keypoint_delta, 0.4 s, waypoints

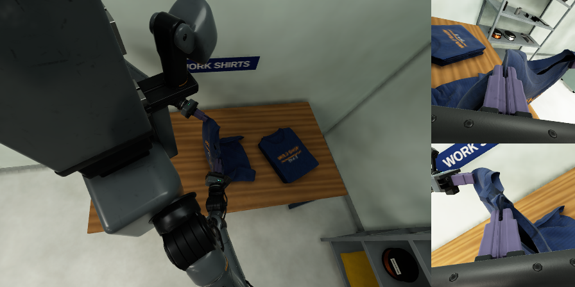R 81 899 345, 6 20 98, 96 26 -11, 3. L 17 900 590, 87 20 -45, -40 -26 -88, 4. Base. Camera 1271, 7 89 44, 100 -8 0

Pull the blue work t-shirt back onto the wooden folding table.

R498502500504501499495499500 L497502500499499495502502503 B500500500
